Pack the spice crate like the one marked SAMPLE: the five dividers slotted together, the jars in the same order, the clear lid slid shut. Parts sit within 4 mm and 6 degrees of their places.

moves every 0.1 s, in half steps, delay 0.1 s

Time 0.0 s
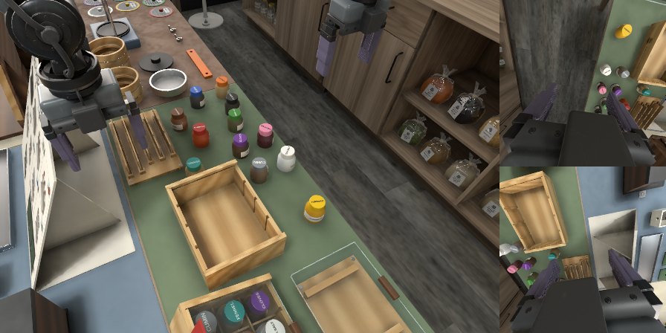C550 R443593328500600502411501454094e408511389 L548589384500600501411501454094e572558467

hold
R501502511500496500500 L502504504498504499500
R506508528500492500500e484480508 L507510511496508499500
R510514549500486500500e474462510 L512518520492514497500
R514516564500480500500e469456514 L516526528489520494500
R515520578500476500500 L517530533488524496500
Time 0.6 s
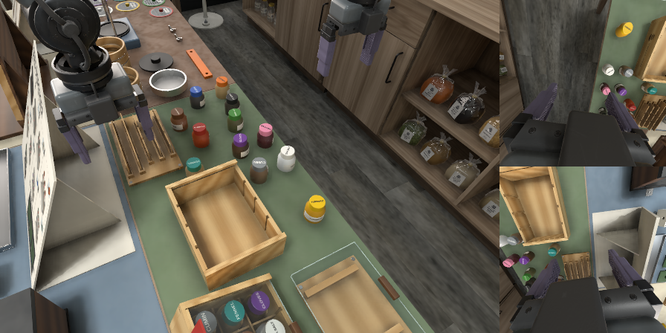C550 R445595335500600501415500447094e405506391 L550592387502600497408501462094e574559471

R518522590501474498500 L519534538487526497500
R519524593501472498500 L519534538485528496500
R519524593500472500500 L522534537485528496500
R520522592500472500500 L522534537484526498500
R519522593501472498500 L522536537484526498500
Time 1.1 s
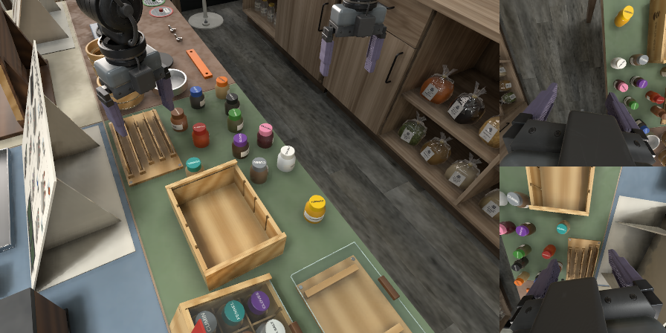C550 R451601360499600501431500427094e398497396 L555601397503598483401501486094e582563489

R520522592501474498500 L521536539486528499500
R521522590500474500500 L519534538484528501500
R521520590500472500500 L516534538484528501500
R518520590500472500500 L518534539484526501500
R516520583500474500500 L517530533486524502500
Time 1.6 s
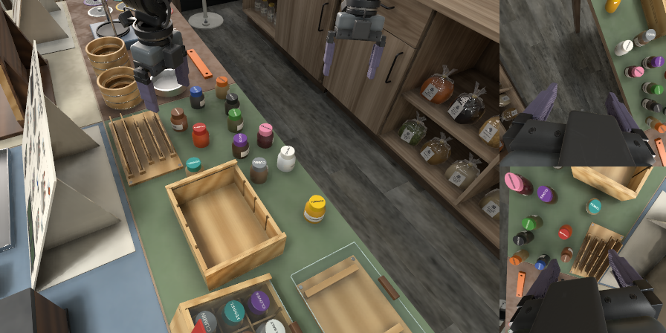C550 R458608387499600501455500411094e396497400 L561612408496594467401501515094e588561514

R516520573500478500500 L515526529488522503500
R514514557500482500500 L512520524490518503500
R511510541501486498500 L508516519493514502500
R506508525 L504510511496508502500
R501504508500498500500
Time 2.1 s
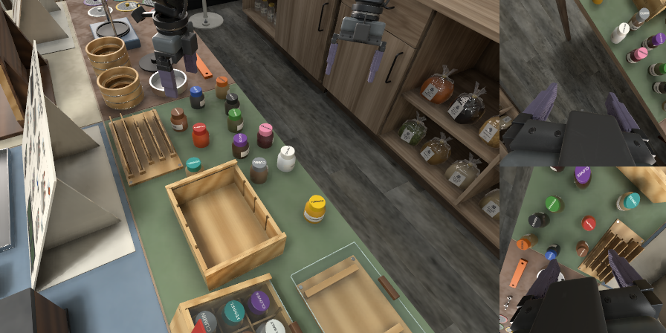C550 R461611401499600501469501405094e396502402 L564617414488591461405501530094e586558524

hold
hold
hold
B502501497
B506502489
B513503477
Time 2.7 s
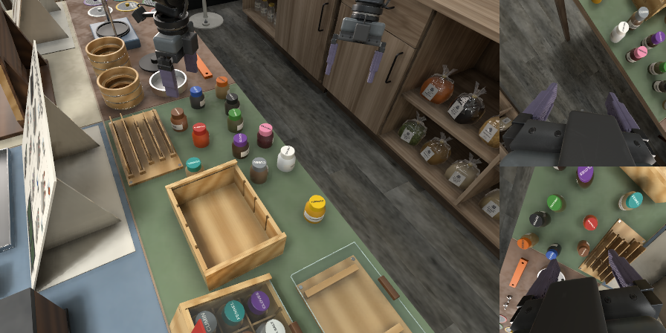C550 R461612402499600501469501405094e396502403 L564617414488591461405500530094e586558524

B519505466
B525506456
B530507447
B535508438
B538508432
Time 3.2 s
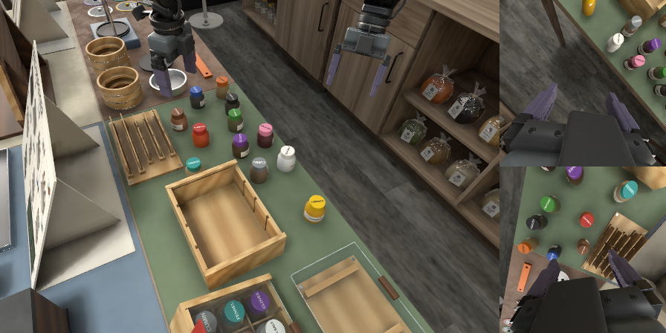C550 R458612402499600501456501410094e394502412 L562617399482591463410500543094e599558505

B540509428
B542509425
B543509423
B543509423
B542509426
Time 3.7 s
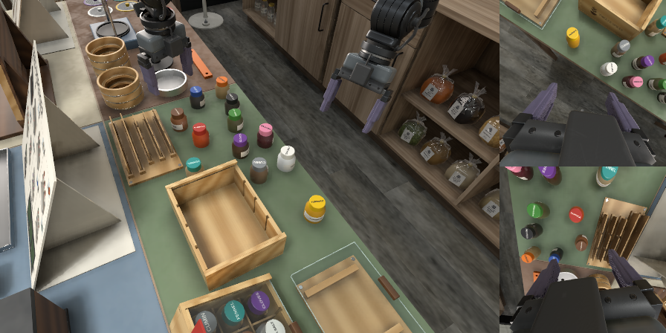C550 R453612402500600501431501428094e394502434 L550617368472591470427501569094e619558453

B540509430
B537508435
B533507441
B528506450
B522506459
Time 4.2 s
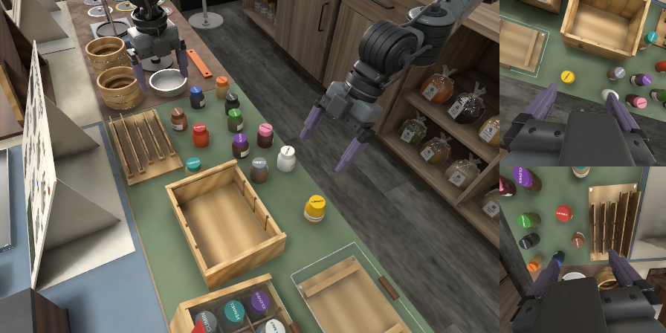C550 R448612404500600501416501446094e398502446 L535617348466591477445501584094e622558420

B516505470
B511503481
B505501492
hold
hold
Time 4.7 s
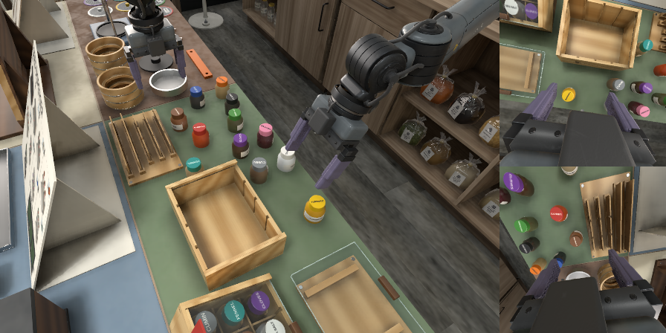C550 R446612405500600501411501455094e401502452 L527617341464591481454500589094e621558403

hold
hold
hold
hold
R498512496500500500460
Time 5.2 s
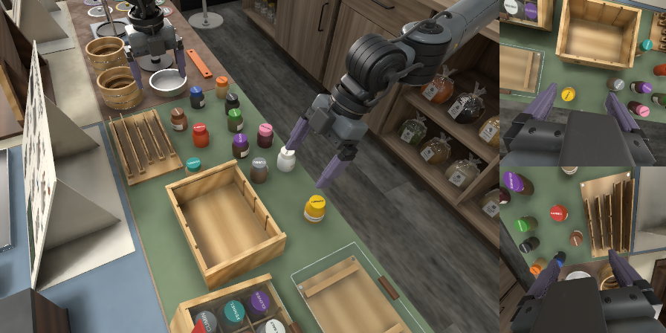C550 R447612405500600502411501455094e401502452 L528617341464591481454500589094e621558404

R496526489500500500460
R495540481500500500460
R491548475500500500460
R491550475500500500460
R491550475500500500460
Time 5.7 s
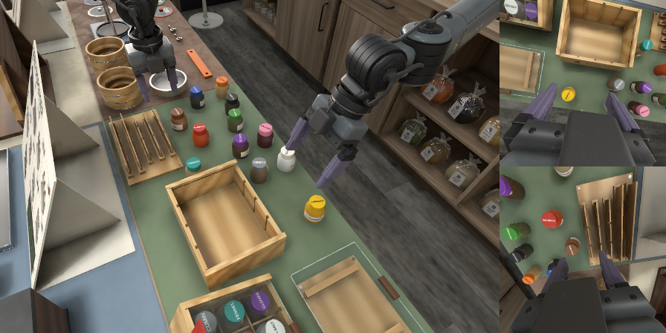C550 R445623400500600502411501455046e405512451 L528617341464591481454500589094e621558404

R490552477
R492550478
R495540484
R497526488
R496512492
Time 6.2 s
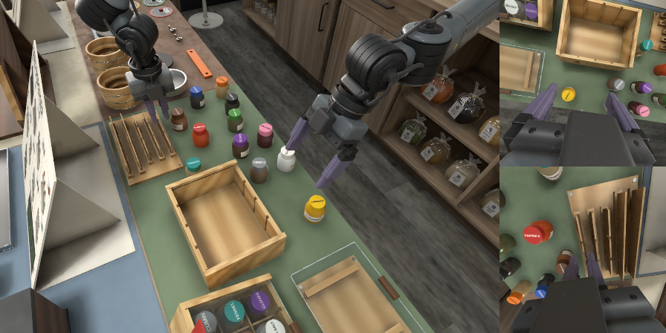C550 R443634395501600502411501455020e409521450 L528617341464591481454500589094e621558404

hold
R500500500
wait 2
R500506500
R498514499
R499522502
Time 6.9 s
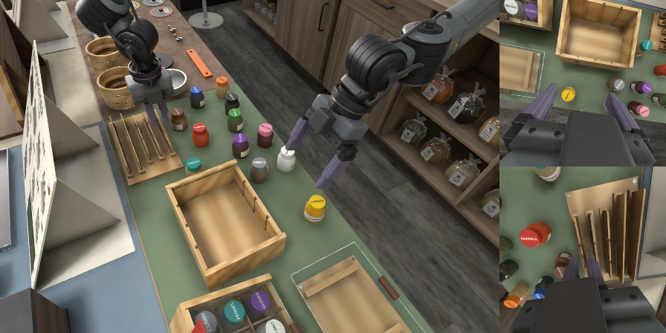C550 R443635394500600502411501455020e410523449 L528617341464591481454500589094e621558404

R499528502
R499530502500498500500
R500530500
R499522502
R500514500
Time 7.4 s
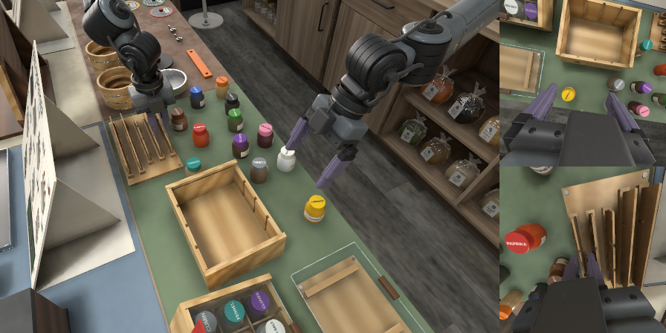C550 R442643394500600502411501454020e413527449 L528617341464591481454500589094e621558404

hold
R500502500
hold
hold
R500500500502500501480
hold
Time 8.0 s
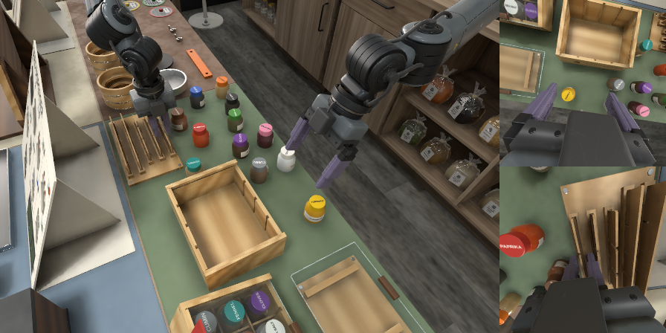C550 R442645395500600502411501454020e413528448 L528617341464591481454500589094e621558404

hold
hold
hold
hold
hold
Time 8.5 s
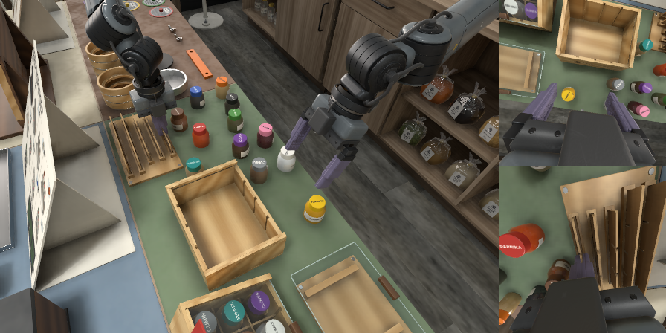C550 R442645395500600502411501454003e414528448 L528617341464591481454500589094e621558404

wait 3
R497482500
R497460500
R497438500
R502424497498502499500
R511422486498508499500
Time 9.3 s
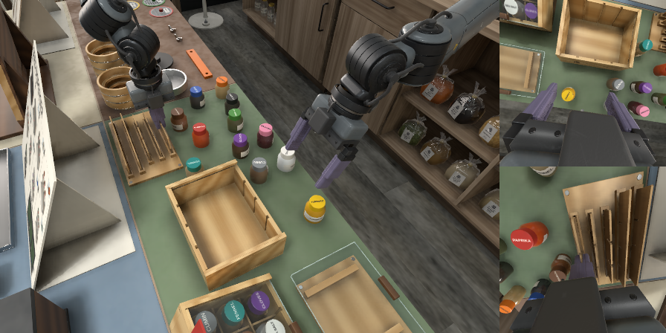C550 R442634395500600502411501454002e409521450 L528617341463591481454500589094e621558404

R521430473500516500500
R531456453500526500500
R541484441500532500500
R543498435501534498500
R540498435501536498500
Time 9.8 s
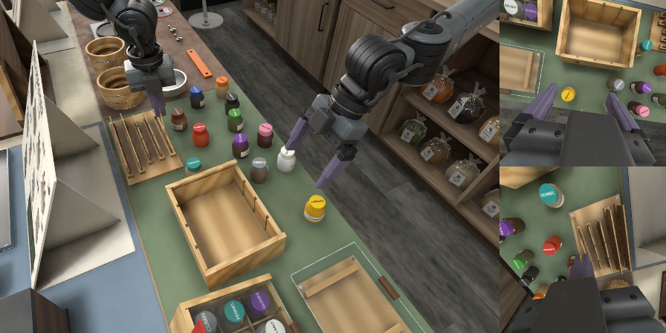C550 R448622386500600501404500471002e410525445 L528617341464591481454500589094e621558404

R536500437500536500500
R539502439500536500500e532544436
R542502439500536500500e522528423
R537500435500534500500e518516418
R537498435500534500500e518510418
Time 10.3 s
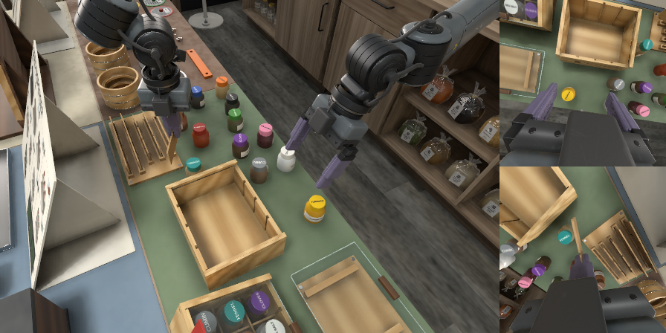C550 R459622369501600501400501505002e419539429 L528617341464591481454500589094e621558404

R539498437500536500500e519506416
R539500437500536500500e521502418
R538500438500536500500
R539498437500536500500e541512438
R541498438500536500500
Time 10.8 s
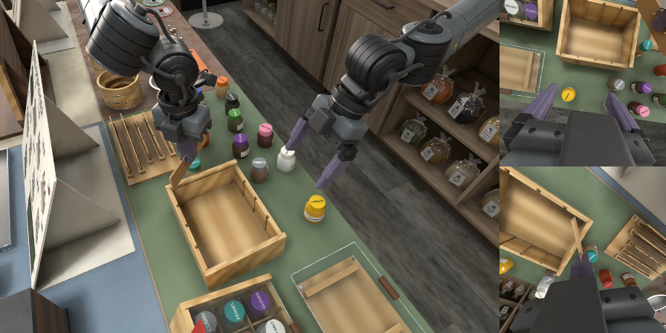C550 R469622352501600501408501538002e425541407 L528617341464591481454501589094e621558404

R540498435500534500500
R541498438500534500500
R541498438500536500500
R541500438500536500500
R541498438499534502500
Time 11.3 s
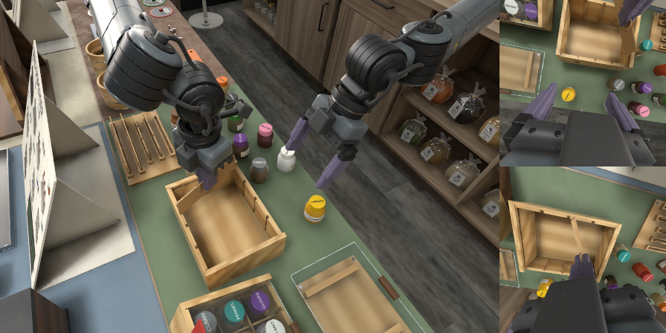C550 R481622335502600501426501567002e439544391 L528617341464591481454500589094e622558404

R539498439497534500500
R536502444498532499500
R528504454500526500500
R519512469500518500500
R509520485
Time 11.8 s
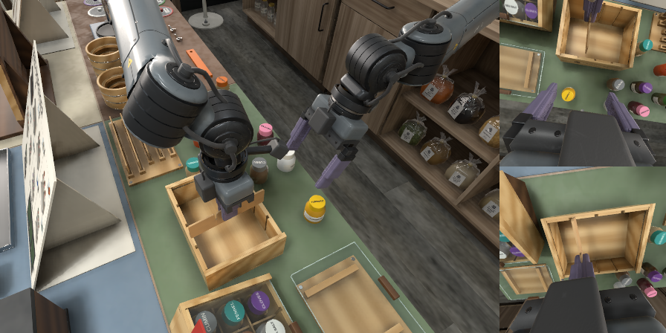C550 R491622320502600500449501586002e453542379 L528617341464591481454500589094e622558404

R502516494499502502500
hold
R500500500498500499500
R500500500
hold
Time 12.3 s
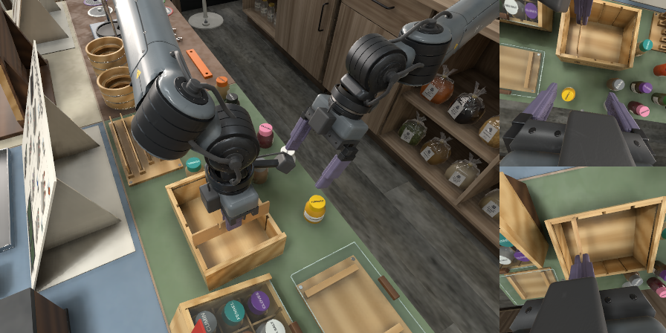C550 R492625318501600500453501588002e455543378 L528617341464591481454500589094e621558404

hold
hold
R500502503
R500506503
R500508503
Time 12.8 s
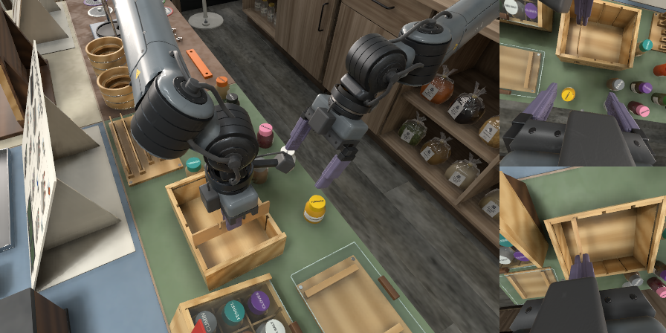C550 R492625318502600499453501588002e454543378 L528617341464591481454500589094e621558404

R500506500
R500506500
hold
R500504500
R500504500
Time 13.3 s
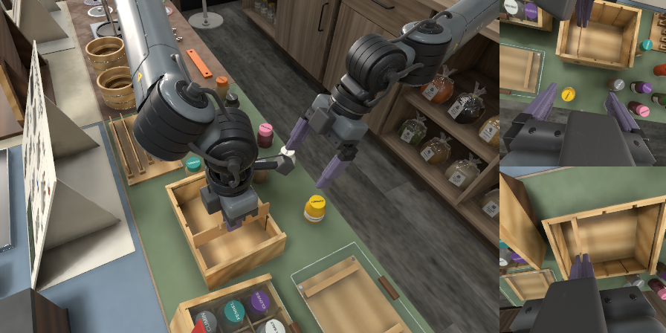C550 R492627318502600499453501588002e455543379 L528617341464591481454500589094e621558404

R500504500
R500504500
hold
R500500500
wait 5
R499500502
R500498503
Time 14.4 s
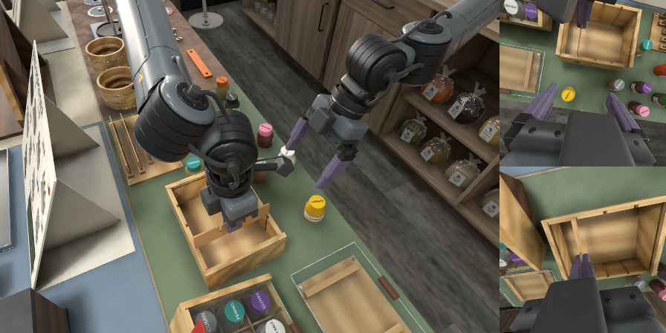C550 R492628318502600499453501588002e455543379 L528617341464591481454500589094e621558404

hold
R502500501
R500502500e509506505
R500504500
Re509508507
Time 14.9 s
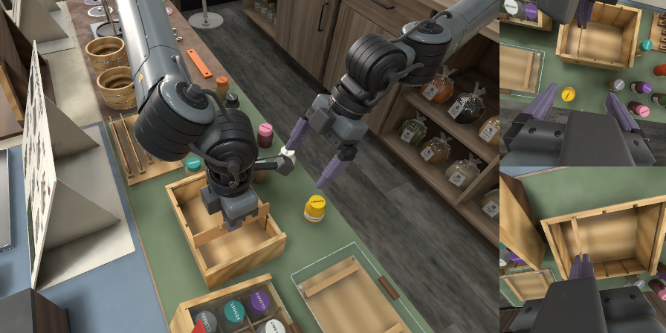C550 R492628318502600500453501588002e455544380 L528617341464591481454500589094e621557404

R500504500
R500504500e508508506
R500506500
R500506500e509508505
R500506500
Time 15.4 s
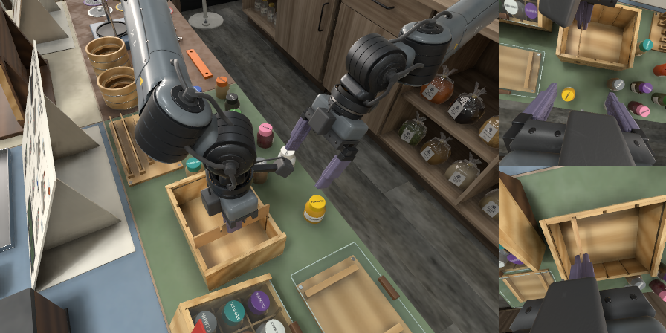C550 R492629318502600500453501588002e457546382 L528617341464591481454500589094e621558404

R502506501e511508506
R500506500
Re509506505
R500502500
R500504500
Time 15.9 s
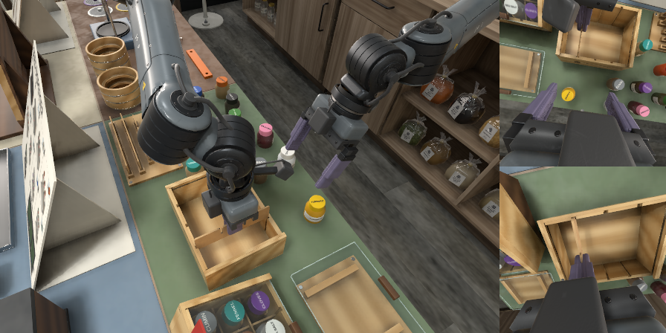C550 R493630318502600500453501588002e459547383 L528617341464591481454500589094e621558404

R500504500
R500504500
R500504500
R500504500
R500506500
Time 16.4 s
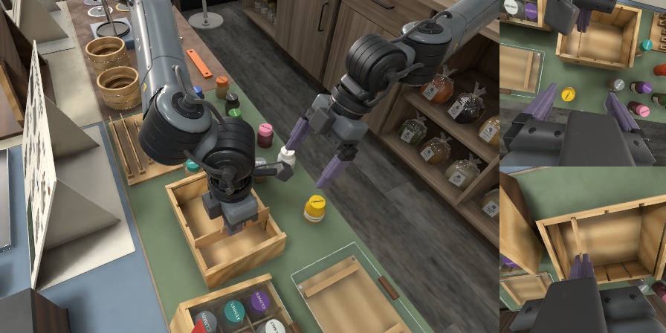C550 R493631318502600499453501588002e459547383 L528617341464591481454500589094e621558404

R500510500
R500510500
R499508502502500501500
hold
hold
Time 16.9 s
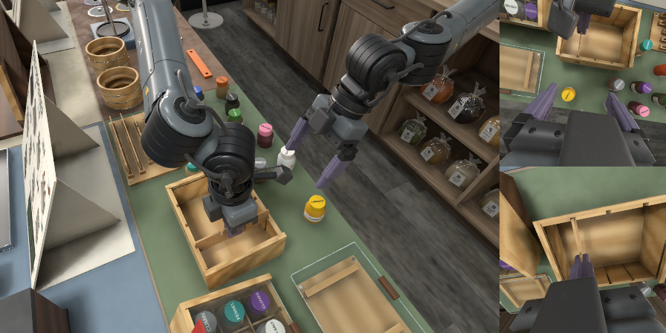C550 R493634318501600500453501588002e459547383 L528617341464591481454500589094e621558404

hold
R500504500
R500508500
R500510500
R500510500
R500510500
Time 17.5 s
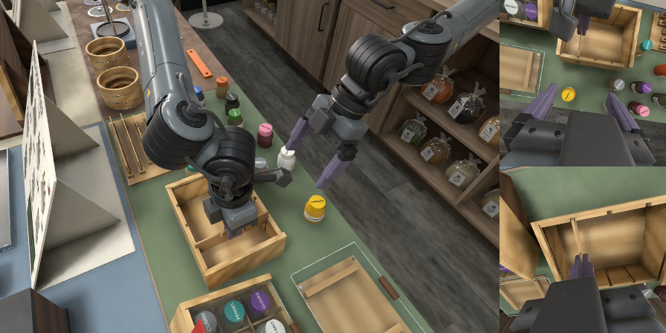C550 R492635318501600500453500588002e459547382 L528617341464591481454500589094e621558404

R500510500
R500512500
R500512500
R501510498
R500510500
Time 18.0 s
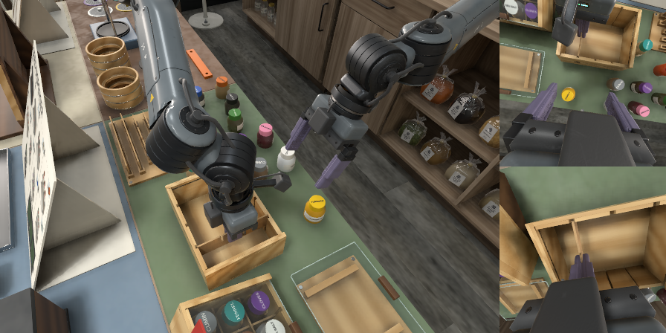C550 R493639318501600500453500588002e460547382 L528617341464591481454500589094e621558404

R500510500
R500512500
R500512500
R498512499
R498510499
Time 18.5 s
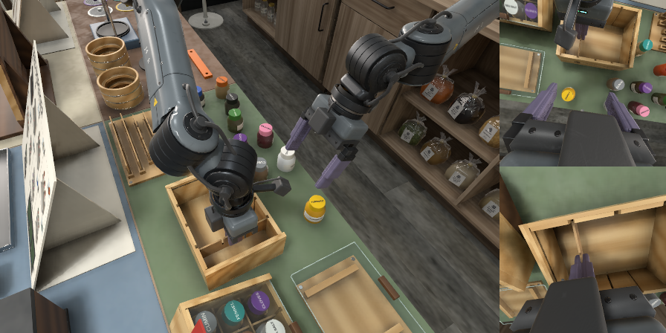C550 R493641318501600500453500588002e461547382 L528617341464591481454500589094e621558404

R500510500
R500508500
R502506501
R503506500
R502506501
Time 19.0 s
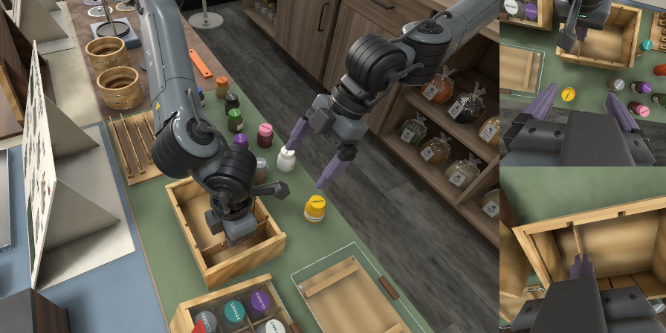C550 R493644318501600500453500588002e462547381 L528617341464591481454500589094e621558404

R500504500
R500504500
R500504500
R500504500
hold
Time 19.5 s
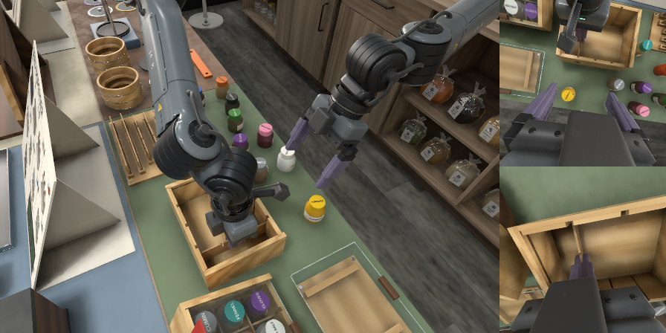C550 R493645318502600500453500588002e462547381 L528617341464591481454500589094e621558404

R500504500
R500506500
R500500500500500500500
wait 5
R500500500499500502517
hold
hold
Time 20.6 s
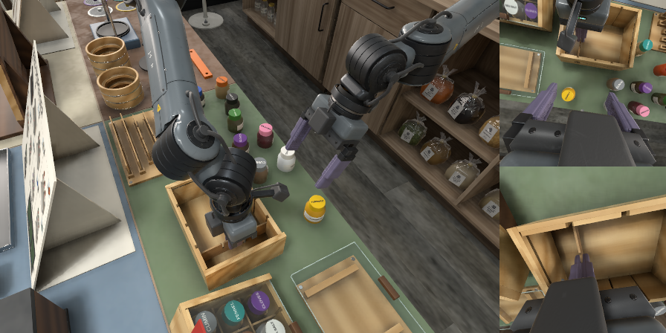C550 R493645318502600500453500588002e462547381 L528617341464591481454500589094e621558404

hold
hold
hold
hold
hold
R500482500
